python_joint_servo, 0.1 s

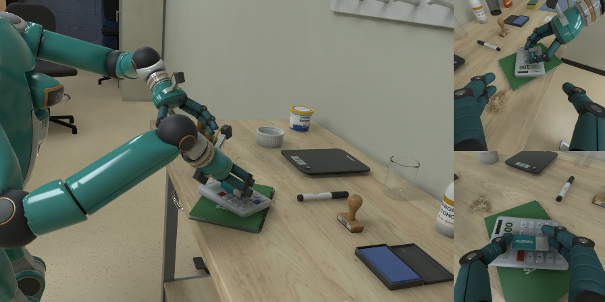R joints 28 52 7 102 -111 69 -110, 564 -347 58, 66 40 -64, 55 -83 5, 51, tips 0 -35 145, 12 27 146, -12 38 147. L joints 84 22 -58 96 -128 57 -67, 496 -205 126, 39 -69 -60, -90 -43 -9, 110, tips 0 64 145, 12 -63 147, -12 -63 146. Torso joints 470. Camera 263 -1123 454, 31 88 -36, 95 -30 9
right.servo_j([0.486, 0.903, 0.116, 1.784, -1.945, 1.212, -1.911])
right.gripper.move(0.051)
right.move_thumb(0.000, -0.035, 0.145)
right.move_index(0.012, 0.027, 0.146)
right.move_middle(-0.012, 0.038, 0.147)
left.servo_j([1.471, 0.384, -1.005, 1.676, -2.242, 0.993, -1.163])
left.gripper.move(0.110)
left.move_thumb(0.000, 0.064, 0.145)
left.move_index(0.012, -0.063, 0.147)
left.move_middle(-0.012, -0.063, 0.146)
torso.move(0.470)

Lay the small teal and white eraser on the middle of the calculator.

right.servo_j([0.490, 0.902, 0.111, 1.782, -1.948, 1.210, -1.910])
right.gripper.move(0.036)
right.move_thumb(0.000, -0.028, 0.144)
right.move_middle(-0.012, 0.025, 0.145)
left.move_index(0.012, -0.063, 0.146)
left.move_middle(-0.012, -0.064, 0.147)
